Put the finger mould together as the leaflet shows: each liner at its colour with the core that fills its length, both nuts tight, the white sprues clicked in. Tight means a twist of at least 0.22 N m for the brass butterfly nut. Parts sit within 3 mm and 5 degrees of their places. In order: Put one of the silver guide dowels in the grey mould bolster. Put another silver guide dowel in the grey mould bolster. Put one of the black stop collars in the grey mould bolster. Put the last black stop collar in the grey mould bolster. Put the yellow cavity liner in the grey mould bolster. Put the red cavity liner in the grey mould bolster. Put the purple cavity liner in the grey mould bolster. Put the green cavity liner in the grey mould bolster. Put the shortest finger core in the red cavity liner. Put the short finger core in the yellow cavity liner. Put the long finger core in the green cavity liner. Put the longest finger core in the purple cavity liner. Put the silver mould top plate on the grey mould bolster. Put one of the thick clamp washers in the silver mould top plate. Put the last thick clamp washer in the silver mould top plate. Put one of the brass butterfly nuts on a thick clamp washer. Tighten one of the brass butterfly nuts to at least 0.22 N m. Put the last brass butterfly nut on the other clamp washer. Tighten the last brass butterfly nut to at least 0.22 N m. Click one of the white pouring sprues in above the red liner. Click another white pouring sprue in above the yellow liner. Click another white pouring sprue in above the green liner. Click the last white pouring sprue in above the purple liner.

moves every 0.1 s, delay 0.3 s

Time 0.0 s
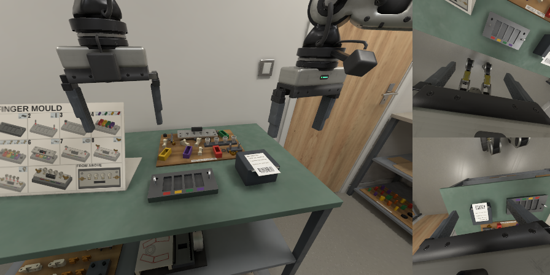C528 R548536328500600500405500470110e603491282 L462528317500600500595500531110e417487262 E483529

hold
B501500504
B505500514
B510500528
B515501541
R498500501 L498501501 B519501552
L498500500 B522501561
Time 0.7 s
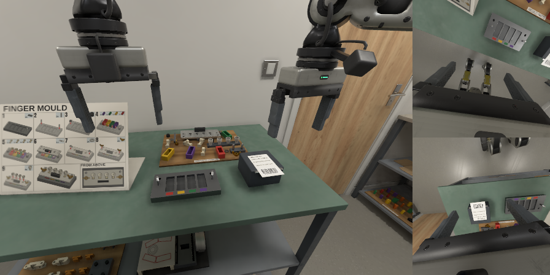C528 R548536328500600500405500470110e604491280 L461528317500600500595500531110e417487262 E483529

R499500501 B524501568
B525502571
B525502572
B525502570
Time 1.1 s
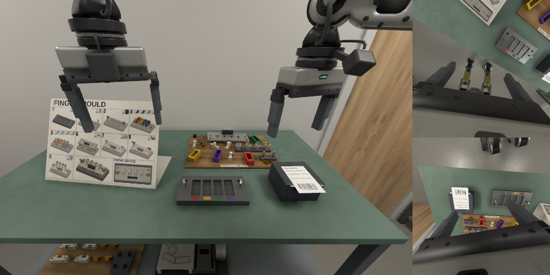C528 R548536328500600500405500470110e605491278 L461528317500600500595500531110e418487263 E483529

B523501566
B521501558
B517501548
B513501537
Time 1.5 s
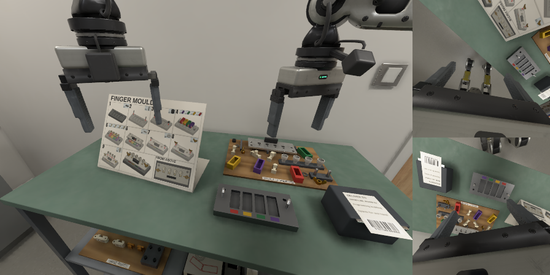C528 R548536328500600500405500470110e605491278 L461528317500600500595500530110e418487262 E483529

R501500499 L501500499 B508500524
B503500510
R502500499 L502500500
hold
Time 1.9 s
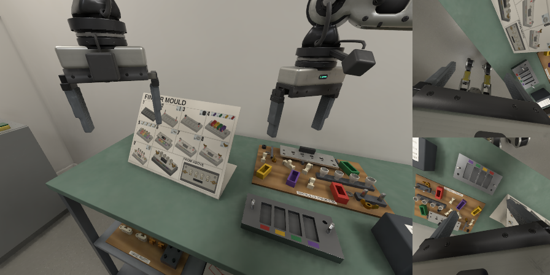C528 R548536328500600500405500470110e603491282 L461528317500600500595500530110e417487261 E484529

L500500500
hold
hold
hold
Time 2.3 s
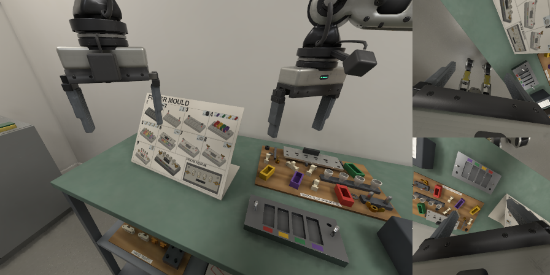C528 R548536328500600500405500470110e603491282 L462528317500600500595500530110e417487262 E483529

E493502
E471509
E439518
E408527
E391532
E393532
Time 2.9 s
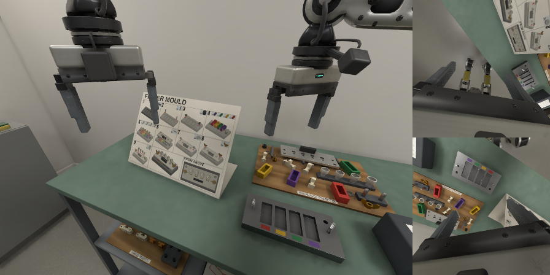C529 R542535331500600500407500463110e599491289 L456528314500600500593500537110e415487256 E480530

E414526
E448516
hold
hold
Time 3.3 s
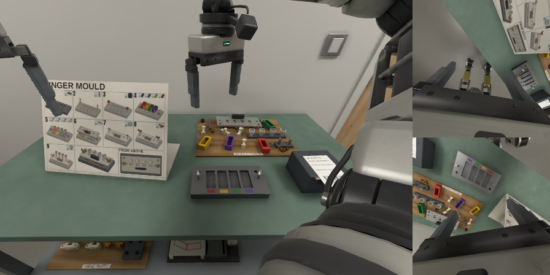C536 R498533340500600500428500430110e567488323 L425525291500600500572500570110e410484222 E457537

hold
hold
hold
hold
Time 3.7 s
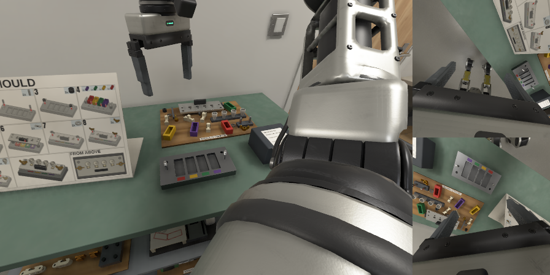C539 R478532338500600500442500419110e549487334 L415524277500600500558500581110e412483206 E447540

hold
R501500501500501500500
R502499502500503500500
R503498503499505501500
R505498504499508502500
R507498506498511502500
R509497508498514502500e510501497
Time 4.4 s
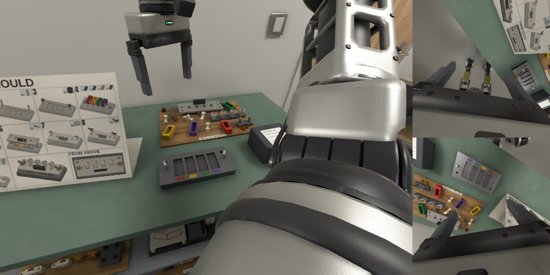C539 R478531339500600500439500421110e550487334 L415524277500600500558500581110e412483206 E447540

R510496509497516502500e512501496
R512497509496518503500e513504497
R513497510495521503500e515507498
R514497511494523503500e516508498
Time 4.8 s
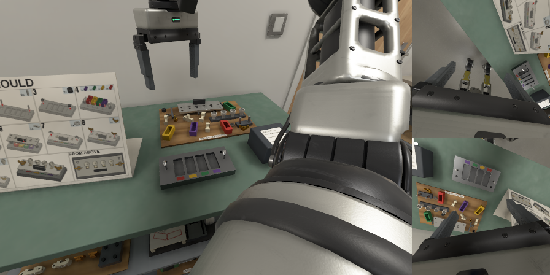C539 R481530341497600497428496431110e553488333 L415524277500600500558500581110e412483206 E447540

R515498511493525503500e517510498
R516499511492527503500e518513498
R517500511491528503500e518514498
R516501510489529503500e517515498
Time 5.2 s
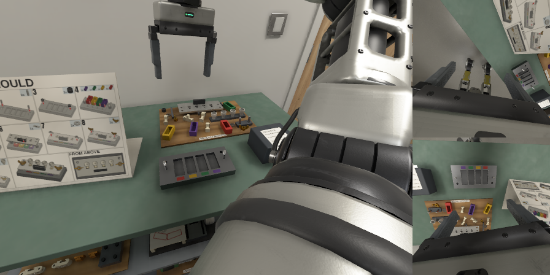C539 R487529346490599492410488457110e560491332 L415524277500600500558500581110e412483206 E447540

R515503509487529503500e516517498
R514505509485530503500e515519499
R512506508483530503500e514521500
R510507507481530502500e511523502
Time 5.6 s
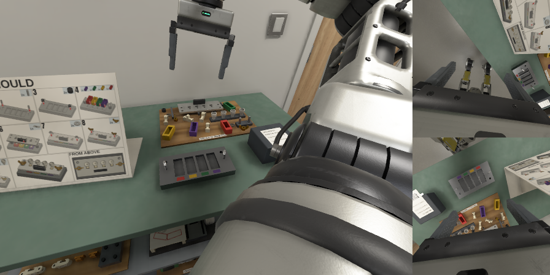C539 R495529351478596482402479508110e570499332 L415524277500600500558500581110e412483206 E447540

R507509505479529500500e508524503
R504510504477528499500e505524504
R500510503476527498500e502526506
R496510501475525496500e499528507
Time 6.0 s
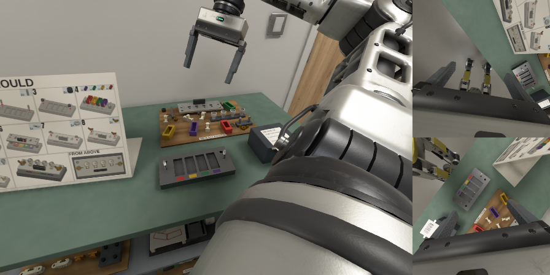C539 R500532355464588470418485555110e575510332 L415524277500600500558500581110e412483206 E447540

R492510499473523494500e494525509
R488510498472521492500e491524510
R484508497473519491500e487523511
R482506496473517488500e485521511
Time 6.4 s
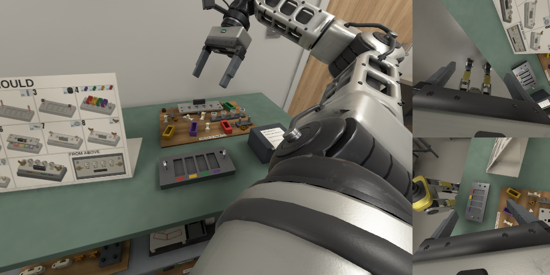C539 R499536356454578457443511581110e575519334 L415524277500600500558500581110e412483206 E447540

R481505496474516485500e482515511 Le500497500
R482504498476515482500e482510511
R483503499477516478500e480507511
R484503500480515477500e480501510 Le501499500
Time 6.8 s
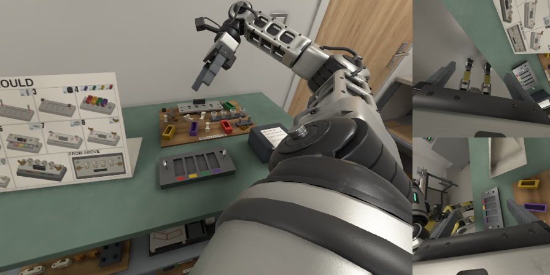C539 R493540354449563442473553581110e569529339 L415524277500600500558500581110e412483206 E447540

R486501501482514476500e481498509
R488499502486513476500e481495509
R489499505493512479500e483491506 Le501500500
R493499510502509484500e488488504 Le499504501
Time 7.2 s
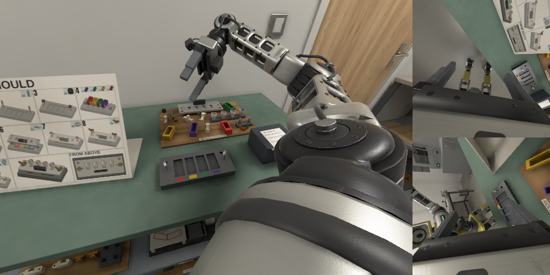C539 R485541353454557433511579560110e561532343 L415524277500600500558500581110e412483206 E447540

R497499515510506489500e491486502
R500499519514504493500e496485500
R503498521516504495500e498485500
R505496522517503496500e500486499
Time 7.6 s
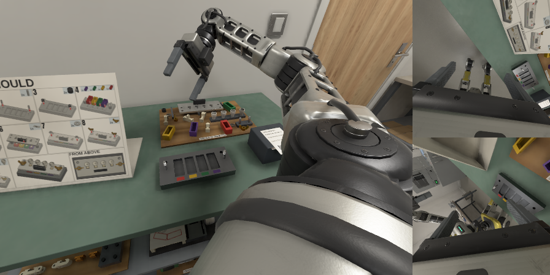C539 R481540356461564434546576546110e553528346 L415524277500600500558500581110e412483206 E447540

R507494523517503496500e500486499
R509493524516504495500e501485498
R511491524516504495500e501486498
R512489523515504495500e502487497
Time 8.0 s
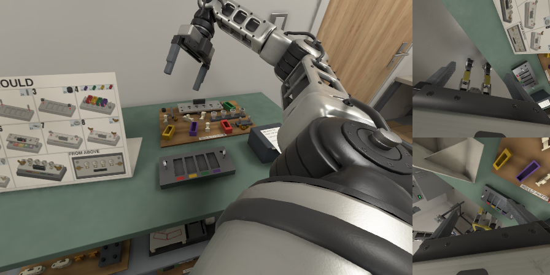C539 R482539366464582456556557561110e552520346 L415524277500600500558500581110e412483206 E447540

R514489523514504495500e504487496
R515488522514504496500e505487496
R516487521513504496500e506489495
R517487519512504495500e504490496
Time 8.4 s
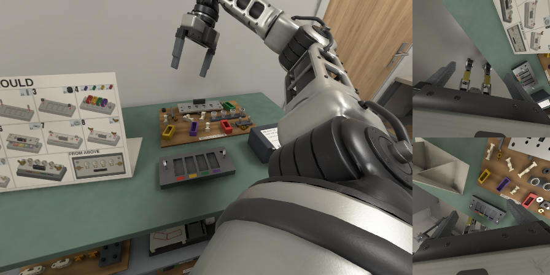C539 R486535376468592476562539568110e553515345 L415524277500600500558500581110e412483206 E447540

R517487518511505495500e504491496
R517487517510505496500e504491496
R517487515509504497500e505492496
R516488513508504497500e505493496
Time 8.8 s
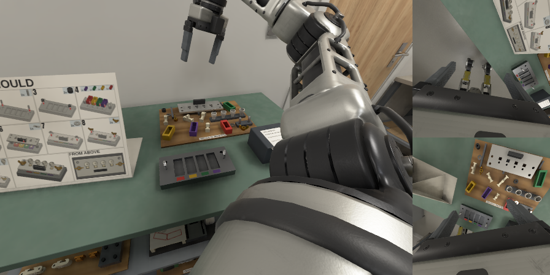C539 R493530385473596497569521570110e555510343 L415524277500600500558500581110e412483206 E447540

R515489512508504497500e505494496
R515489511507503497500e504495496
R514490509506503497500e503495497
R512492507505503497500e504497497
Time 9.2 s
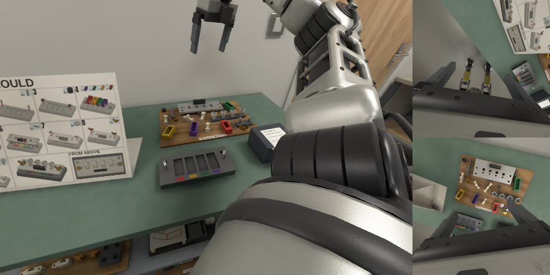C539 R501524392478597512574508567110e557506341 L415524277500600500558500581110e412483206 E447540

R509494506504502498500e503497498
R508495505503502499500e503498498
R506496504502502499500e502498498
R504497502502501499500
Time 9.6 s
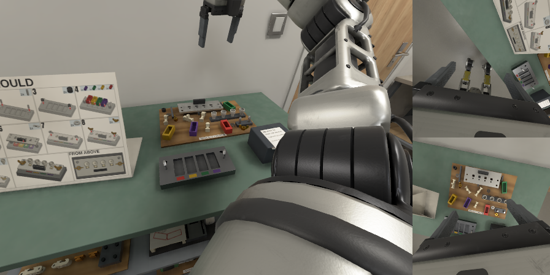C539 R507520396483596522577499563110e559504340 L415524277500600500558500581110e412483206 E447540

hold
hold
R500500500
hold
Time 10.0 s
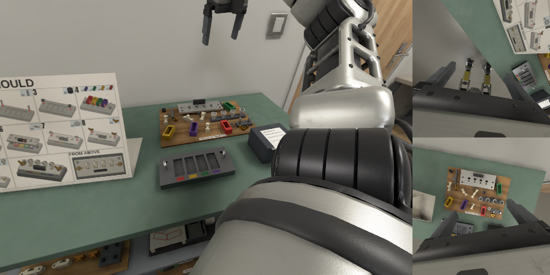C539 R509518398485595526579495561110e560504339 L415524277500600500558500581110e412483206 E447540

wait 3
R503507499
R506517498499500499500e506516503
R511530496496499498500e510528503
R515541495495498498500
R518545494494497497500
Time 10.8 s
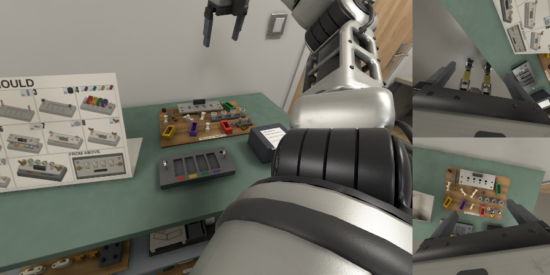C539 R510520398486595527579495561110e561505339 L415524277500600500558500581110e412483206 E447540

R519546493493497496460
R518547492493497496460
R517549491494497496460
R518547492494497496460
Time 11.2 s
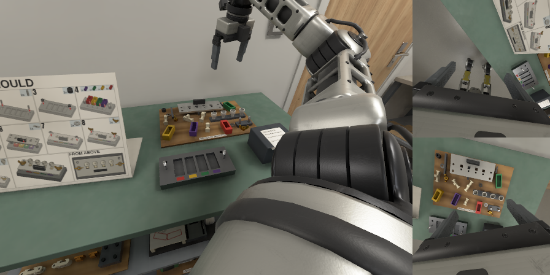C539 R517538395489598519576496565107e566518340 L415524277500600500558500581110e412483206 E447540

R518545492493497497468
R518546492493498496500
R518547493494498496500
R516542495496498497500
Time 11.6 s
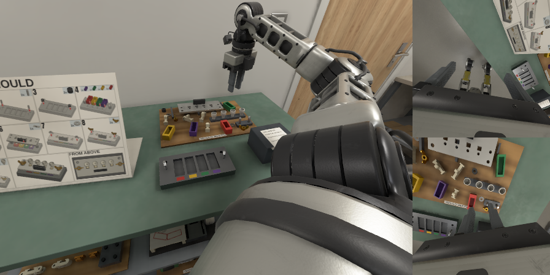C539 R525559392495599509573498568020e572529337 L415524277500600500558500581110e412483206 E447540

R513534497497498498500
R507521498
R502510499
hold
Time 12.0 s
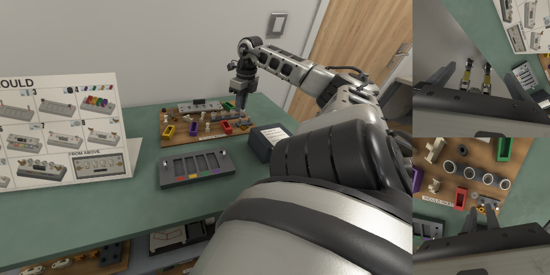C539 R533580389500600500570500571020e577536333 L415524277500600500558500581110e412483206 E447540

hold
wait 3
R500504500
R500509500
R499514499e502497499
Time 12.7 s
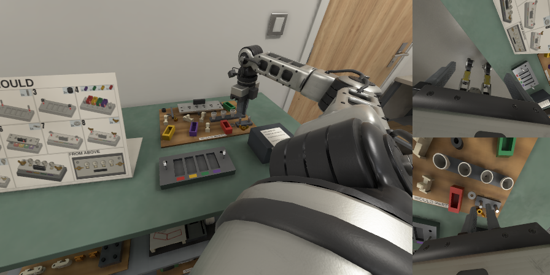C539 R534583389500600500570500571020e578536333 L415524277500600500558500581110e412483206 E447540

R499515499e502495499
R499511500
R499505501
R500502500
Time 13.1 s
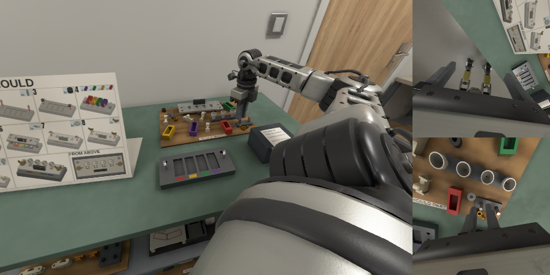C539 R534586389500600500570500571020e578536332 L415524277500600500558500581110e412483206 E447540

hold
R500500500500500500479
hold
hold
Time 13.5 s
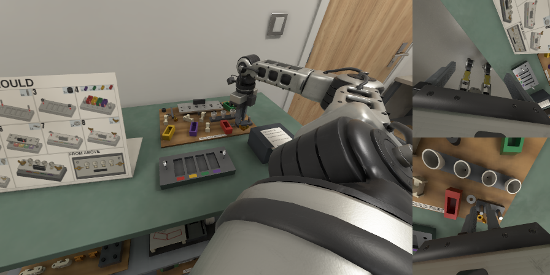C539 R533589389500600500570500571020e578535332 L415524277500600500558500581110e412483206 E447540

hold
hold
hold
R499493500
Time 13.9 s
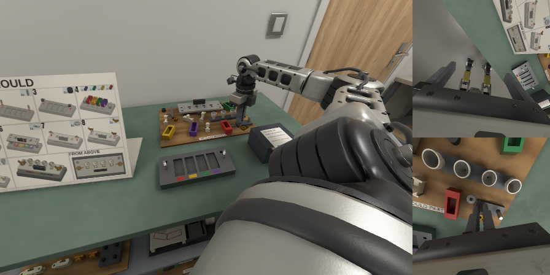C539 R533589389500600500570500571009e578535332 L415524277500600500558500581110e412483206 E447540

R498485499
R491482493
R483482486
R473486478
R464491470
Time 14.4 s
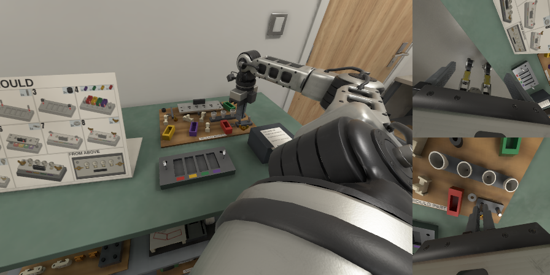C539 R532584388500600500570500571009e578534333 L415524277500600500558500581110e412483206 E447540

R459495467
R458497466
R458499465
R457499464
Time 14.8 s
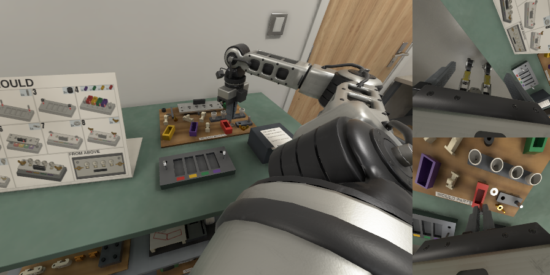C539 R520580377500600500570500571009e577533334 L415524277500600500558500581110e412483206 E447540

R458499464
R460499464e476483512
R460499464e472479513
R459499464
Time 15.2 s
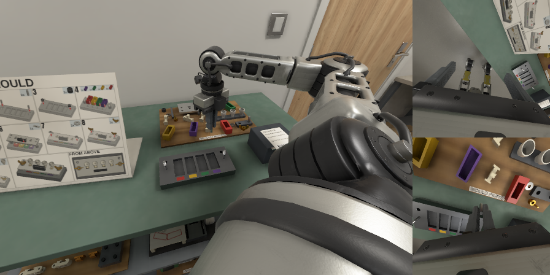C539 R499579359501600500570499571009e568527340 L415524277500600500558500581110e412483206 E447540

R458501463
R457502464
R462505468
R469508474
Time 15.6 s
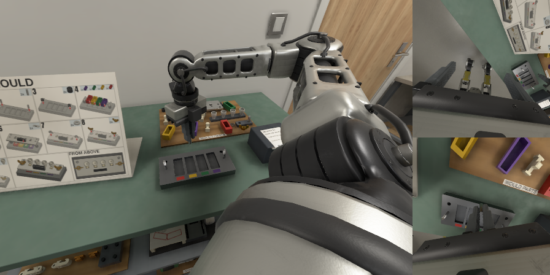C539 R481579343501600500570499571009e552517345 L415523277500600500558500581110e412483206 E447540

R480509485
R490507496
hold
hold
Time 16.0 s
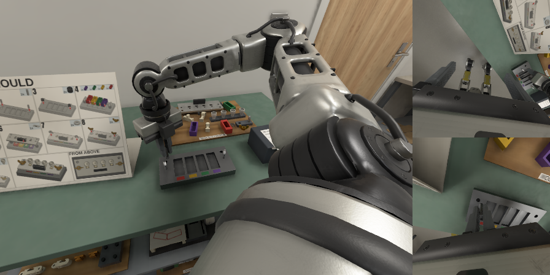C539 R469582331501600500570500571009e539513347 L415524277500600500558500581110e412483206 E447540

R500500500
hold
hold
hold
R500502502498500498500
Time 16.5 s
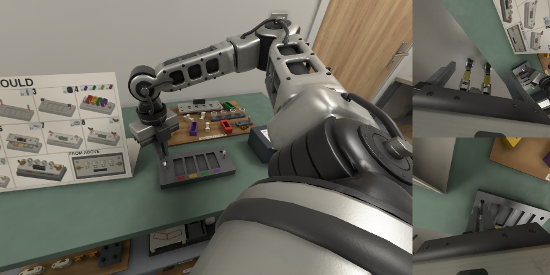C539 R467583331500600500570500571009e536513348 L415524277500600500558500581110e412483206 E447540

R500503503496500497500
R499504503496500496500
R499504503496500496500
R500504503496500496500
R501505502e495499500
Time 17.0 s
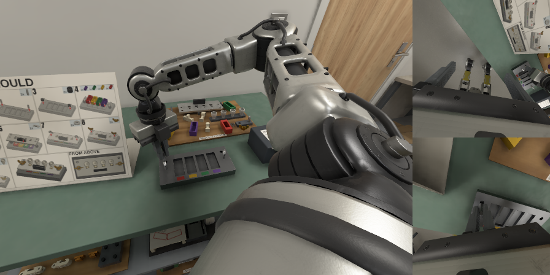C539 R467584332504600495570500571009e534514348 L415524277500600500558500581110e412483206 E447540

R500506501
R500505501
R500506501
R500506501
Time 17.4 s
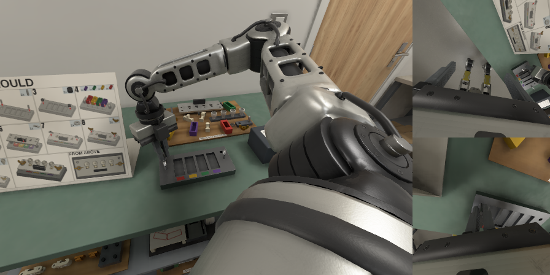C539 R467587333508599492570500571009e532514348 L415524277500600500558500581110e412483206 E447540

R500505501
hold
hold
R500498501
R499493501
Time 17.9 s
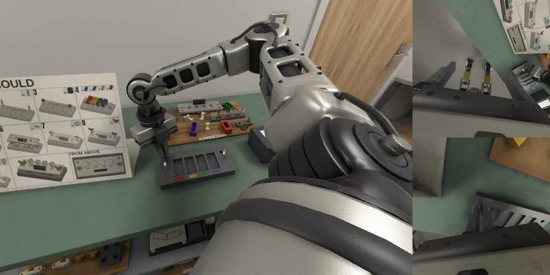C539 R467588333508599492570500571009e531515348 L415524277500600500558500581110e412483207 E447540

R499489501
R499489501
R500495501
hold
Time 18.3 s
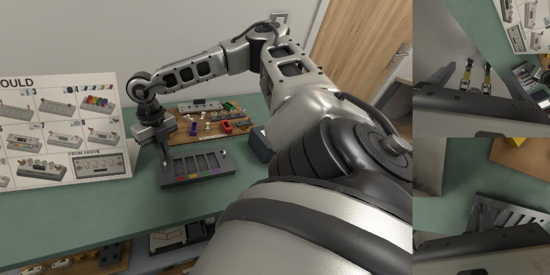C539 R467586333508599491570500571009e532514348 L415524277500600500558500581110e412483206 E447540

hold
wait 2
R500500500502500502500
R501501499506500505500
R502502499508500507500
